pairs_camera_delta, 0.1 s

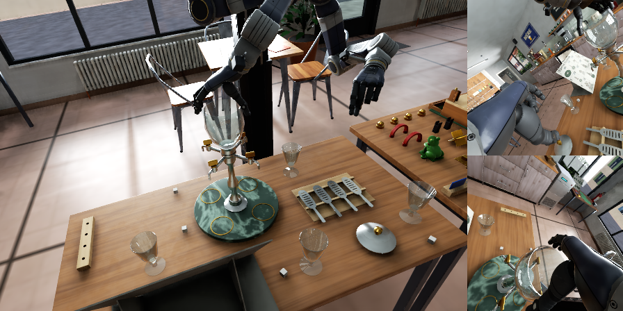R -32 -118 775, 10 79 61, -96 -8 27, 96, tips 15 -25 116, 21 117 116, 4 118 118, -13 119 114, -28 115 94. L 355 -130 826, -18 96 21, 52 -9 85, 48, tips 15 -4 124, 15 -89 125, 6 -43 74, -10 -40 66, -21 -39 59. Base. Camera 765, -10 -79 -61

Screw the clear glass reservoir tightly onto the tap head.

R: position x=+2 y=+0 z=+0 rotation rx=-1.7 ry=-13.9 rz=-10.6 thumb thumb_x=+0 thumb_y=+0 thumb_z=+0 index index_x=+0 index_y=+1 index_z=+0 middle middle_x=+0 middle_y=+0 middle_z=+0 ring ring_x=+0 ring_y=+0 ring_z=+0 little little_x=+0 little_y=+1 little_z=-1 | L: position x=+0 y=+0 z=+0 grip=-1 thumb thumb_x=+0 thumb_y=+0 thumb_z=+0 middle middle_x=+0 middle_y=+0 middle_z=+0 ring ring_x=+0 ring_y=+0 ring_z=+0 little little_x=+0 little_y=+0 little_z=+0 | base forward=+0 left=+0 turn_left=+0.0
